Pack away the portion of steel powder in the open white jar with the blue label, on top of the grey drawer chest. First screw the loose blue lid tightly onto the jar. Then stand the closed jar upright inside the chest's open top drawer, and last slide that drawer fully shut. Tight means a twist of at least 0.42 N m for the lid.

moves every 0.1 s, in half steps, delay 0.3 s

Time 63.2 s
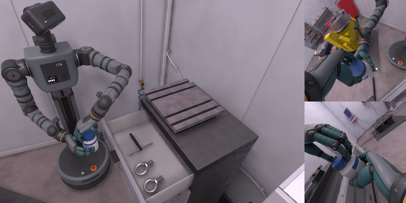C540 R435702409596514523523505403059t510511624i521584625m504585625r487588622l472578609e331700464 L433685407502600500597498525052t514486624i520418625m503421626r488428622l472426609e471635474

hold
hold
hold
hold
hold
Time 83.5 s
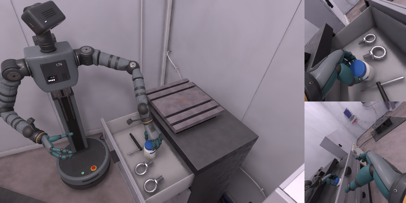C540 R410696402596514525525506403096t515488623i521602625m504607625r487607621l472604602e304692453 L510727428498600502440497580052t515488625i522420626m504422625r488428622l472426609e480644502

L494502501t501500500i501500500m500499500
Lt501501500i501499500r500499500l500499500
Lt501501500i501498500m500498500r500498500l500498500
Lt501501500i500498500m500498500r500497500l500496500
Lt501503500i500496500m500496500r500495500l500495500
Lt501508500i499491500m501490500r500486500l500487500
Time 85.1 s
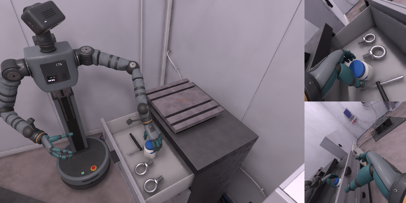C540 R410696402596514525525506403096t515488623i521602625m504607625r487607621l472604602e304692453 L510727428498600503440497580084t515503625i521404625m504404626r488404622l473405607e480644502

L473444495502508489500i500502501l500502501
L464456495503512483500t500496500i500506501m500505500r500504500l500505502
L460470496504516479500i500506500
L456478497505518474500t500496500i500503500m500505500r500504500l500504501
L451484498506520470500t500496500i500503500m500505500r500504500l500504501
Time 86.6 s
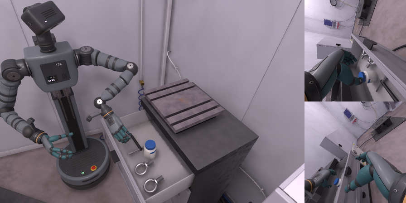C540 R410696402596514525525506403096t515488623i521602625m504607625r487607621l472604602e304692453 L471704422561579507474511596057t515490625i521418626m504420626r488418622l473422609e478641492

L424542477516500478500t500495500i500506500m500506500r500505500l500505500
L444562485511500485500t500495500i500506500m500506500r500505500l500505500
L470570494506500491500t500495500i500506500m500506500r500505500l500505500
L492568500503502495500t500495500i500506500m500506500r500506500l500505500
L503554504t500495500i500506500m500506500r500506500l500505500
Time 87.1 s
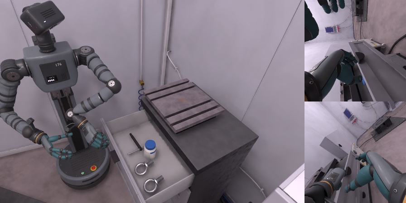C540 R410696402596514525525506403096t515488623i521602625m504607625r487607621l472604602e304692453 L447711415578560517477502597042t515484625i521426626m504429626r488425622l472430609e458651463

L506536507t500494500i500506500m500506500r500506500l500505500
L503518505t500494500i500506500m500506500r500506500l500505500
L503506504500500500500t500494500i500507500m500506500r500506500l500505500
Lt500494500i500507500m500506500r500506500l500505500
Lt500494500i500507500m500506500r500506500l500505500
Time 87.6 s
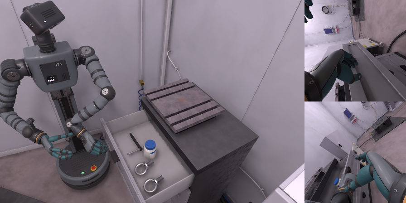C540 R410697402596514525525506403096t515488623i521602625m504607625r487607621l472604602e304692453 L445725415580557518477500597025t515477625i521435626m504438626r488434622l472438609e450661461

Lt500494500i500507500m500506500r500506500l500505500
Lt500494499i500507499m500505499r500506500
Lt499494499i500505499r500506500
Lt499494500
L502498502
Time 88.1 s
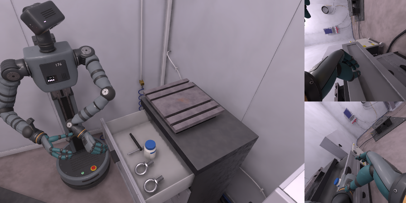C540 R410696402596514525525506403096t515488623i521602625m504607625r487607621l472604602e304692453 L445726415580557518477500597007t516468625i521446626m504447626r488444622l472446609e450662461

Lt500496500
Lt500495500
Lt502488496i500506498m500503499
Lt503475488i499514494m500507497
L505500505t506463478i498522489m501511494
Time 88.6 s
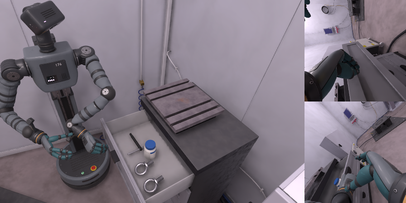C540 R410696402596514525525506403096t515488623i521602625m504607625r487607621l472604602e304692453 L446725415580557518477500597000t515461625i521449625m504449625r488448622l472447609e450661461

L514500509
L526498515e520488508
L535498523e528486515
L547500531m497509495e538486525
L565500538e546484533
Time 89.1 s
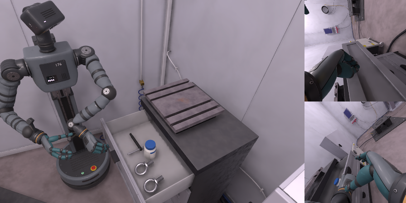C540 R410696402596514525525506403096t515488623i521602625m504607625r487607621l472604602e304692453 L448725416580557518478500597000t516454622i522448626m508451624r488449622l472447609e451661462

L581500545r499501500e554480546
L586500550e554478552
R501498504 L588500551e552474557
L588500551t506470482e549486570
L588498551500498500500e546494583
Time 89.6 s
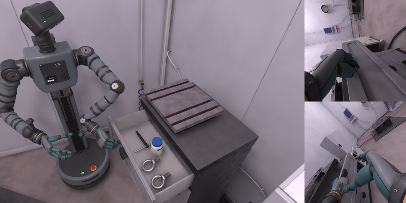C540 R410696402596514525525506403096t515488623i521602625m504607625r487607621l472604602e304693453 L463725425580557518478500598000t514452621i521448626m504451624r488449622l472447609e462657469

R500500502 L589498553e540492586
L588500551t505475486i498520491m501508496
L586500550i498519491
L577500545t505476487m501507496e516490568
L570500541t505478489i498517492m501507497
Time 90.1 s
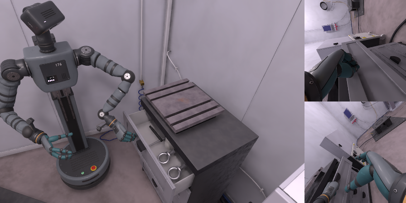C540 R410696402596514525525506403096t515488623i521602625m504607625r487607621l472604602e304692453 L486725437580557518478500598000t514452622i521448626m504451624r487449622l472447609e474653489

L558500535t505477487i498518491m501507496
L551498530t505476486
L542498526t505475486
L535498521t506469481i497522489m501509495
L528498519
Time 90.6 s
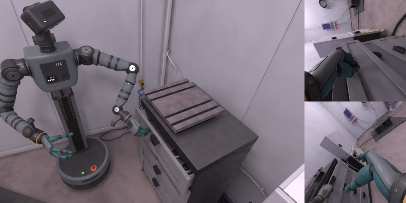C540 R410696402596514525525506403096t515488623i521602625m504607625r487607621l472604602e304692452 L504725448580557518478500597000t514452622i522449626m504451625r487449622l472447609e479649505

L521498514t506470481
L514498509t506471482
L507498507
hold
Lt505471482i497522489
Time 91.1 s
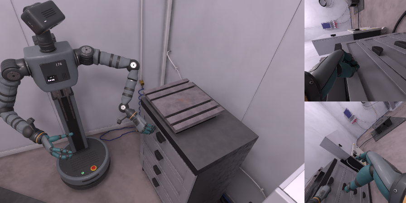C540 R410696402596514525525506403096t515488623i521602625m504607625r487607621l472604602e304692452 L511725452580558518478500598000t515451622i522448626m506451625r487450621l472447609e480647511

hold
L507498507
hold
hold
hold
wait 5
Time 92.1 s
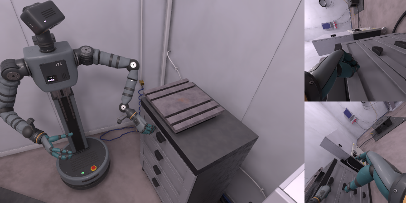C540 R410696402596514525525506403096t515488623i521602625m504607625r487607621l472604602e304692453 L511725452580558518478500598000t515451622i522448626m506451625r488450621l472447609e479647512

L500498502
L491494498
L473490487
L456486476t505472483i497521490m499509495r500499500e501498473
L445480470t502489495i499506498m499496500r499488503l498490502
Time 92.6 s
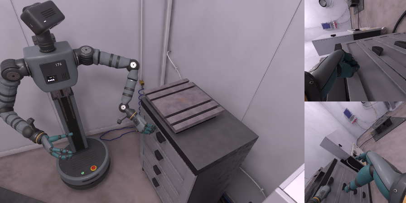C540 R410696402596514525525506403096t515488623i521602625m504607625r487607621l472604602e304692452 L511725452580557518478500597000t515451622i522448626m506451625r487450621l472447609e479647511

L440474467t500526505i500476503m499468503r499470504l496473502
R498498502 L443474471t500551504i500456501m499456502r499458501l500456496
L454476477i501460500m500456500r501462497
L468482484t501536498i499472497
R498500500 L480488490i499488497r501490497l502493497
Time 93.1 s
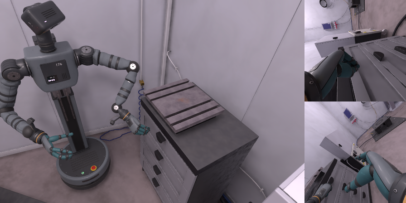C540 R410696402596514525525506403096t515488623i521602625m504607625r487607621l472604602e304692453 L500721446580557518477500597000t514452622i522444627m504443626r486437625l470436611e479647506

L489494496
hold
hold
hold
hold
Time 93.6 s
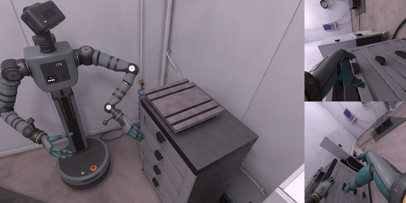C540 R410696402596514525525506403096t515488623i521602625m504607625r487607621l472604602e304692453 L492717441580557519477500597091t515506625i521402626m504400626r487399622l472400605e479648501

hold
L498498500
hold
hold
hold
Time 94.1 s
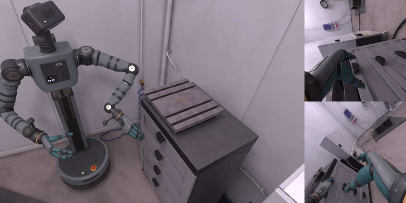C540 R410696402596514525525506403096t515488623i521602625m504607625r487607621l472604602e304692453 L492717441580557519477500597091t515507624i521403627m504399626r487399621l472399604e479648501

hold
hold
hold
hold
hold
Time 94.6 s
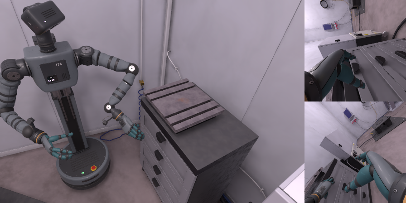C540 R410696402596514525525506403096t515488623i521602625m504607625r487607621l472604602e304692453 L492717441580557519477500597091t515507624i521403627m504399626r487399621l472399604e479648501

done
